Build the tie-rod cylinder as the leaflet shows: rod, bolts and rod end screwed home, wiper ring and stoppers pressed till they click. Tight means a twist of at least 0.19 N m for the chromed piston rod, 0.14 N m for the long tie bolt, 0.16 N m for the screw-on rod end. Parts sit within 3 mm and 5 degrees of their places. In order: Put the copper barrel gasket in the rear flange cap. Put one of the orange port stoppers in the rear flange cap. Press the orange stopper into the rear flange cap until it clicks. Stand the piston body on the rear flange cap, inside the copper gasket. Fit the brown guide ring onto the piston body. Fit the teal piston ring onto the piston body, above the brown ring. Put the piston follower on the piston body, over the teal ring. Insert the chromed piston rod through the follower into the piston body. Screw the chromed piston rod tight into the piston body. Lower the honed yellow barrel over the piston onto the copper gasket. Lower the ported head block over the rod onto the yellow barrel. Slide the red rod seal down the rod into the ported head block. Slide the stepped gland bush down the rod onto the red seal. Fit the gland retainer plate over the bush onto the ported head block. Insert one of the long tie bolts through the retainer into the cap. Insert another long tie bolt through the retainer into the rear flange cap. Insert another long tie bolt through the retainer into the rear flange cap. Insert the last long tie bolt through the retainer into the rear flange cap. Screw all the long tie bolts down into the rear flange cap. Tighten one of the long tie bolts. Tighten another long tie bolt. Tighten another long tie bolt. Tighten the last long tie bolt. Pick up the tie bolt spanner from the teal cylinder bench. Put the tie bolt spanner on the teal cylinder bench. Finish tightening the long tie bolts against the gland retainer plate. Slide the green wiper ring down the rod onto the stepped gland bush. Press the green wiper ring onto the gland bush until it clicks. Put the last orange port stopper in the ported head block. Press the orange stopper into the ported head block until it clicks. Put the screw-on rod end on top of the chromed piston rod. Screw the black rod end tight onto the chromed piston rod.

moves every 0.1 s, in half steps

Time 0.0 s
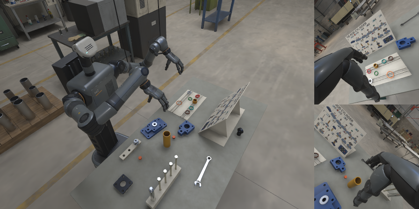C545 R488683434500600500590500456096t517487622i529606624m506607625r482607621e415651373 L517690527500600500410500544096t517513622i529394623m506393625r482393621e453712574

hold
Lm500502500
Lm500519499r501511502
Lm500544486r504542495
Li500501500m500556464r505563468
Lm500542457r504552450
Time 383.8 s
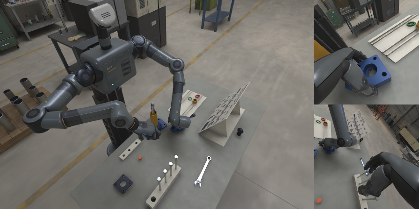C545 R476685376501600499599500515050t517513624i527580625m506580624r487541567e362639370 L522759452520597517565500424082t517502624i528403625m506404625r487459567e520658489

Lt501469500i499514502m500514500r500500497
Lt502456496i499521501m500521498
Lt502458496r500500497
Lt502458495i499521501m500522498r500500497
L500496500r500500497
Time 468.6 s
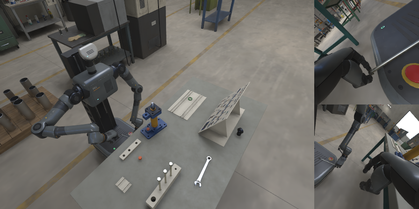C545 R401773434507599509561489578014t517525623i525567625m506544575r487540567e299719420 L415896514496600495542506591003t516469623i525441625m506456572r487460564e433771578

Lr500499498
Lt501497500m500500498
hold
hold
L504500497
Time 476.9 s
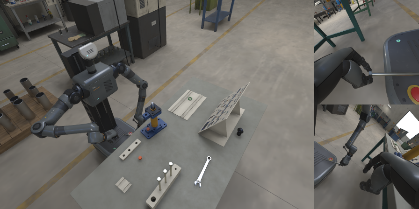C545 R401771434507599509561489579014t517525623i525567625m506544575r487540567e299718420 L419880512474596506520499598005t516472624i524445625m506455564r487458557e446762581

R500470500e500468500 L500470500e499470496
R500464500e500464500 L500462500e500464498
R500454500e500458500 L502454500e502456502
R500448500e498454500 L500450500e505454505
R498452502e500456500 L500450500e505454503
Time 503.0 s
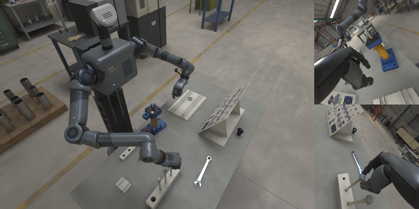C545 R505718354505600502599494513007t517527623i524558625m506544575r487540567e393668371 L520717485486596476548528583013t516475623i525433625m506456575r487460567e482678580

Rt501506499i500496498m500500499r500500499
Rt501507499m500500497r500500497
Ri500495498
Rm500500497r500500497
Rm500500497r500500497
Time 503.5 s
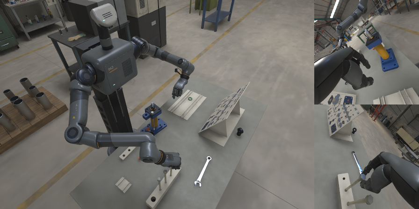C545 R505718354505600502599494513005t517529623i524557625m506544572r487540564e393668371 L520717485486596476548528583013t516475623i525433625m506456575r487460567e482678580

Rt500506499i499494498m500500497r500500497
Rm500500497r500500497
Rm500500497
Rt502506499m500500497r500501498
Ri499493498m500500497r500501498
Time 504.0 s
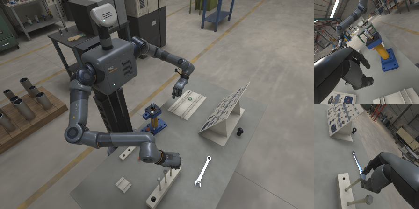C545 R505718354505600502599494513005t516529623i524557625m506544567r487541560e393668371 L520717485486596476548528583013t516475623i525433625m506456575r487460567e482678580

hold
Rt502507498m500501498r500501498
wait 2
Rt501504500i500496499
Rt500500501i500499500m500499501r500499501
Rt500499500i500501500
Rt500498500i500502500
Rt500498499i500502499
Rt500497500i500503500
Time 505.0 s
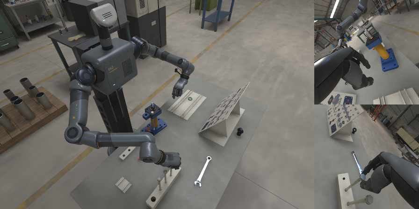C545 R505718354505600502599494513008t516527624i525559625m506544565r487541558e393668371 L520717485486596476548528583013t516475623i525433625m506456575r487460567e482678580

Rt501496500i501508500m500500503r500500503
Rt501498500m500500506r500499505
Rt501501500m500500506r500499506
Rt500502500m500500506r500499505
R498500500500496500500
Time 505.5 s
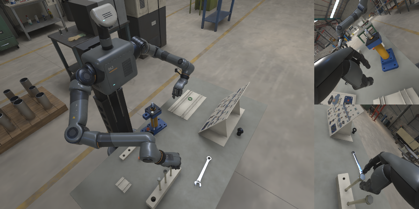C545 R505718354505600502599494513014t517525624i525566625m506544571r487540564e393668371 L520717485486596476548528583013t516475623i525433625m506456575r487460567e482678580

R496500503500488500500r500500502
R499498504500486498500m500500501
R499500504
R498500502500498500500e499494496
hold
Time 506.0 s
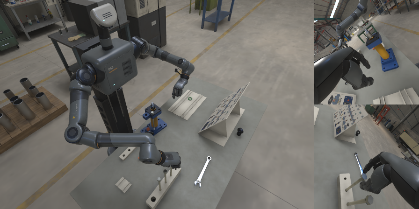C545 R504719355506600503598494520013t517526624i525567625m506544574r487540566e393667371 L520717485486596476548528583013t516475623i525433625m506456575r487460567e482678580

hold
hold
Rt500505500i499495500
R498502500
Rt500505500i499495500
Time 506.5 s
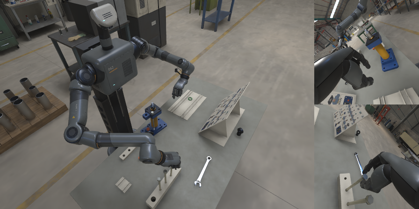C545 R504719355506600503598494520007t517529624i525562625m506544574r487540566e393667371 L520717485486596476548528583013t516475623i525433625m506456575r487460567e482678580

Rt501500500i499494500
Rt500499500
Rt501504499i500497499
Rt501510497i500495497m500500498r500500498
R500500500t501515496i499491496m500500497r500500497
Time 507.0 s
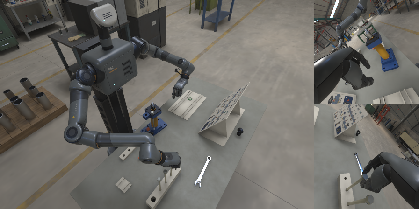C545 R504719355506600503598494520005t517530623i525560625m506544574r487540565e393667371 L520717485486596476548528583013t516475623i525433625m506456575r487460567e482678580

Ri499490496
Ri499489496m500500497r500500497
Rt503511497m500500497r500500497
Rm500500497
Rm500500497r500500497
hold
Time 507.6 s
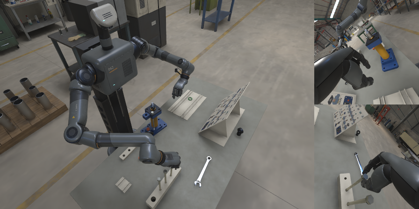C545 R504719355506600503598494520004t516531623i525560624m506544568r487540561e393667371 L520717485486596476548528583013t516475623i525433625m506456575r487460567e482678580

Rm500500497r500501497
hold
Rm500500497
R500486500m500501498r500501499
R500458500
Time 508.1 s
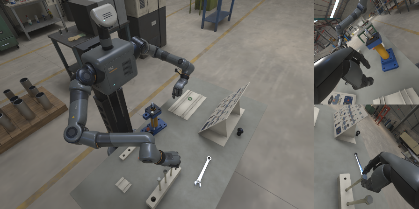C545 R504718355506600503598494520003t516532623i525559624m506544564r487541558e393667371 L520717485486596476548528583013t516475623i525433625m506456575r487460567e482678580

R500428500500498500500
R498406500500494500500m500501499r500501499
R490408512500486500500
R481422530500474500500
R468444547500466502500
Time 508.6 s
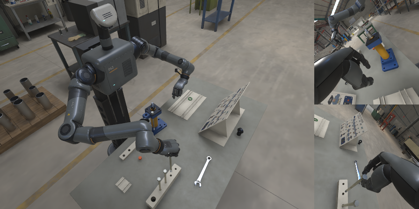C545 R501695360506600503594494534004t516532623i525559624m506545563r486543556e391659367 L520717485486596476548528583013t516475623i525433625m506456575r487460567e482678580

R457458561500462502500
R451466571500462500500
R449466573502462500500
R449466573502462502500e473480497
R451468575502462502500
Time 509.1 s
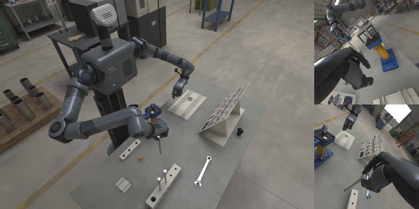C545 R489686377505600504578494562004t516532623i525559624m506545563r486543556e383655367 L519717485486596476548528583013t516475623i525433625m506456575r487460567e482678580

R451468575502462502500
R449466573502462502500
R451466573500462502500
R451466575500462502500
R451466573502462502500
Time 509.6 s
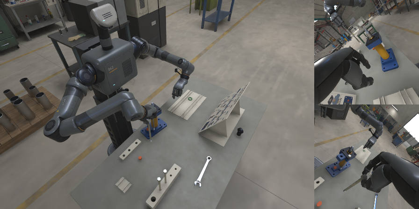C545 R476677396502600505552495585004t516532623i525559624m506545563r486543556e379652366 L519717485486596476548528583013t516475623i525433625m506456575r487460567e482678580

R449468573502462502500
R451468573502462500500
R453466574502462500500
R460468575502462502500
R465470574500462502500e535496493
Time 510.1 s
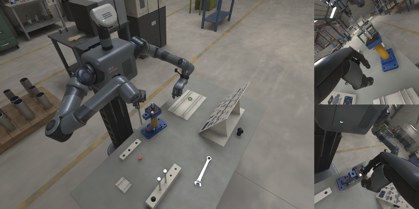C545 R462667418500600506516494599004t516532623i525559624m506545563r486543556e382651366 L519717485486596476548527583013t516475623i525433625m506456575r487460567e482678580

R473472572500462502500e547496493
R481474571502462502500
R491478571502462502500
R501480569500464500500
R513484569500464500500
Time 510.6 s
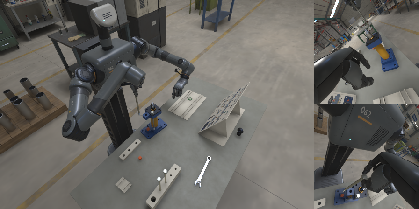C545 R458661437498600505480495598004t516532623i525559624m506545563r486543556e400651366 L519717485486596476548527583013t516475623i525433625m506456575r487460567e482678580

R526486568500464500500
R537492566502462500500
R547498562502464500500
R542512549500468500500
R526526528500474500500t504510497
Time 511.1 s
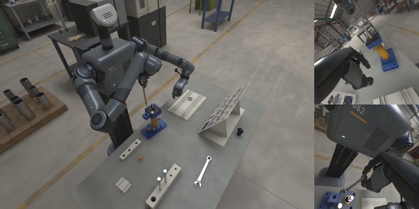C545 R468661452496600504452494587004t516532623i525559624m506545563r486543556e428650375 L520717485486596476548527583013t516475623i525433625m506456575r487460567e482678580

R508524511502484500500
R500512500
R498502498500498498500
hold
hold
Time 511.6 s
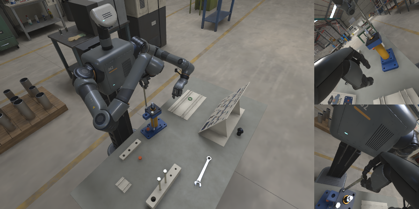C545 R469664454496600504445494583004t517532623i525559624m506545563r486543556e431652377 L519717485486596476548527583013t516475623i525433625m506456575r487460567e482678580

hold
R500502500
R498506498
R498510498
R500510500
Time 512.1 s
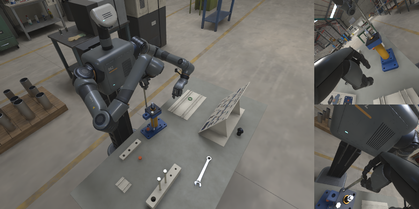C545 R469666454496600504445494583004t517532623i525559624m506545563r486543556e430653376 L519717485486596476548528583013t516475623i525433625m506456575r487460567e482678580

R500508500
R500506500
hold
R500500500
hold
hold
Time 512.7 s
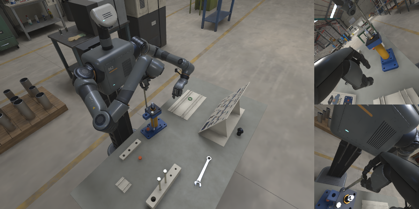C545 R469667454496600504445494583004t517532623i525559624m506545563r486543556e430653377 L520717485486596476548528583013t516475623i525433625m506456575r487460567e482678580

R500502500
R500504500t501510497
R498506500
R498506500
R500506500
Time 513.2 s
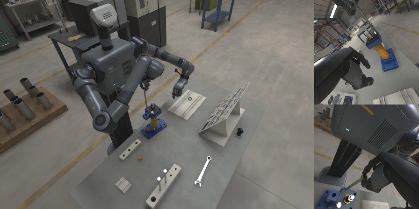C545 R469669454496600504445494583004t516532623i525559624m506545563r486543556e429654377 L520717485486596476548528583013t516475623i525433625m506456575r487460567e482678580

R500504500
hold
hold
R500508500
R500518502
